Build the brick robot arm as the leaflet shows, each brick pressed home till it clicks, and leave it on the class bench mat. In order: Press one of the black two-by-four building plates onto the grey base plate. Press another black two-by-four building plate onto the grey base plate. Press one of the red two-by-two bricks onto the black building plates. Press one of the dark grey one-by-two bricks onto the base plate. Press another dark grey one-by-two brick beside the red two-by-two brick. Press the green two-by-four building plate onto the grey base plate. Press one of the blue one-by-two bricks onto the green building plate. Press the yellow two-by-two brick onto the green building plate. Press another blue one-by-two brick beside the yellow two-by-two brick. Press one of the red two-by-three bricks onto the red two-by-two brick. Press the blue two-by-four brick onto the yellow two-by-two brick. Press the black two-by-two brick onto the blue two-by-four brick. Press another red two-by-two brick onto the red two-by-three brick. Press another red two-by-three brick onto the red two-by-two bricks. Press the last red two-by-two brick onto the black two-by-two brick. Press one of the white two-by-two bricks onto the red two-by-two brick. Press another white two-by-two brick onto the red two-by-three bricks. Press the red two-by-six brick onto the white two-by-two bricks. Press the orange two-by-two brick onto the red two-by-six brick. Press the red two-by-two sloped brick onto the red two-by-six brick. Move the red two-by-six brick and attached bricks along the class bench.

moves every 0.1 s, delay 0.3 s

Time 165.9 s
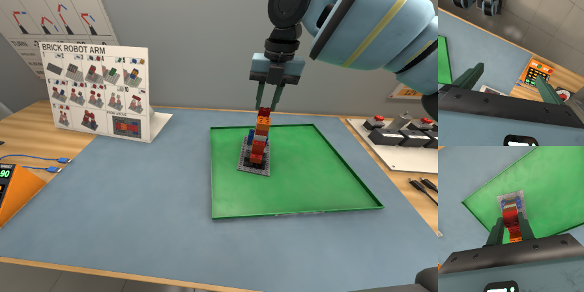C545 R536556342500600500597500475030e593520293 L412515263500600500400500491110e386479193 E495545

hold
hold
hold
R500500500500500500511
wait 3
R500502498
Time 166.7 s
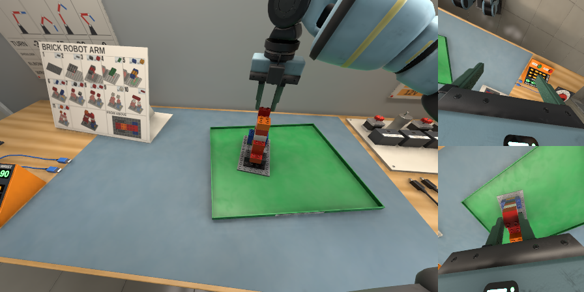C545 R536556341500600501597500475042e593520293 L412515263500600500400500491110e386479193 E495545

R499507493
R497511487
R496513483
R496513484499500500500
R497509489
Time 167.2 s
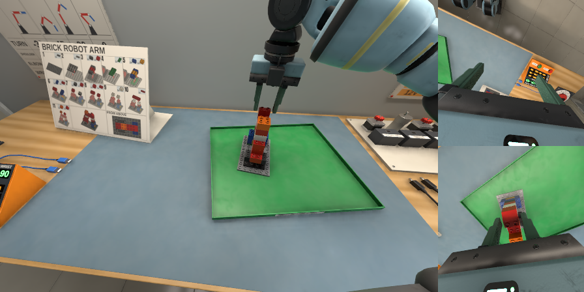C545 R535558339500600501597500475041e595522293 L412515263500600500400500491110e386479193 E495545

R498505494
hold
R500501499
R501500500500500500460
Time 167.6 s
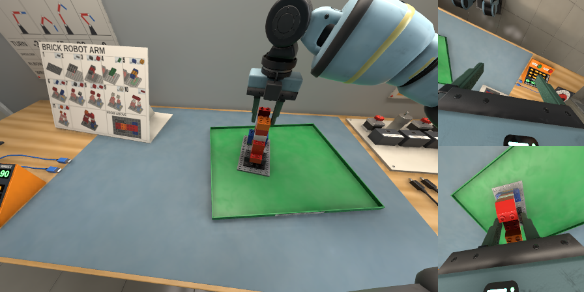C545 R534563334500600500597500475041e597524293 L412515263500600500400500491110e386479193 E495545

hold
R500500500
hold
hold
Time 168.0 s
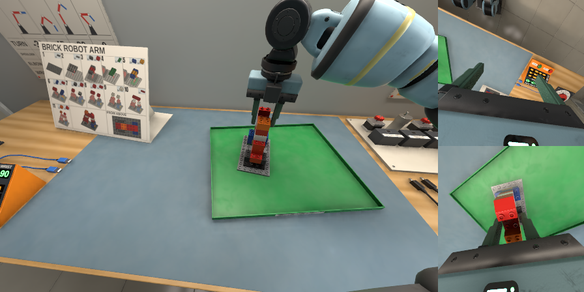C545 R534563333500600500597500475031e597524292 L412515263500600500400500491110e386479193 E495545

R498494500
R496487499
R489482497500499500500
R481481495500498500500
R470486494500498500500e477488504
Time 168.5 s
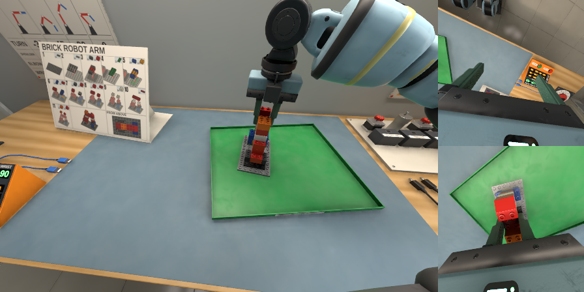C545 R533562333500600500597500475030e596523293 L412515263500600499400500491110e386479193 E495545

R461494492500497500500e471492506
R455499490500496500500e466496507
R452500490500496500500e462497506
R451500490500497500500e459495504
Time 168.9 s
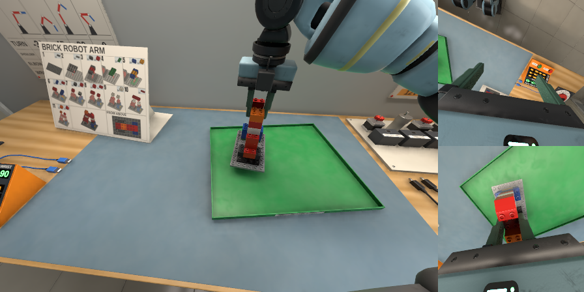C545 R523555331500600500597500477030e586518295 L412515263500600499400500491110e386479193 E495545

R451500489501497500500e458495502
R452500489501496500500e458498500
R452500490500496500500e456498497
R456499491500497500500e458497495
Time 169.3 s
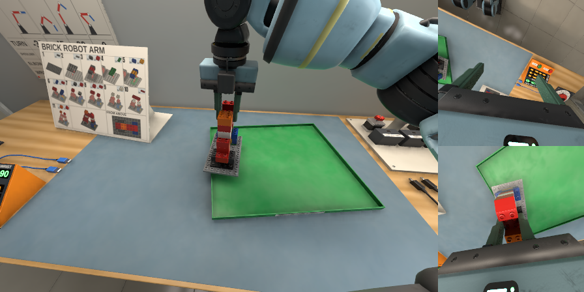C545 R502555327500600500599500483030e569517297 L412515263500600499400500491110e386479193 E495545

R463499492500497500500e464499494
R473502494e474501495
R483505496500499501500e486501497
R492508499501499501500
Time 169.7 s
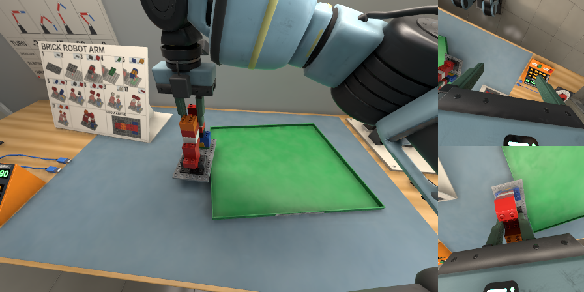C545 R483555322501600500599499488030e551516295 L412515263500600500400500491110e386479193 E495545

R497511500
R500509500
R500505500499500500500
hold
